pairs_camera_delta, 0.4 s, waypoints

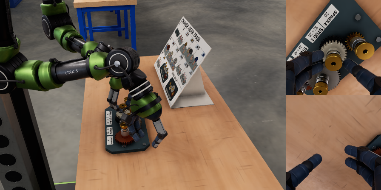R 11 125 805, 2 84 53, -79 -31 53, 38, tips 0 -28 145, 12 27 146, -12 27 146. L -77 40 1089, 3 85 53, 72 -38 58, 32, tips 0 25 145, 12 -24 147, -12 -24 146. Base. Camera 698, -2 -85 -53

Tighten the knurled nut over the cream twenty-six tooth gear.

R: position x=+0 y=-1 z=+0 grip=-1 thumb thumb_x=+0 thumb_y=+0 thumb_z=+0 index index_x=+0 index_y=-1 index_z=+0 middle middle_x=+0 middle_y=+0 middle_z=+0 | L: position x=+0 y=-1 z=+0 rotation rx=+0.2 ry=-1.4 rz=-0.6 grip=-1 thumb thumb_x=+0 thumb_y=-1 thumb_z=+0 index index_x=+0 index_y=+2 index_z=+0 middle middle_x=+0 middle_y=+2 middle_z=+0
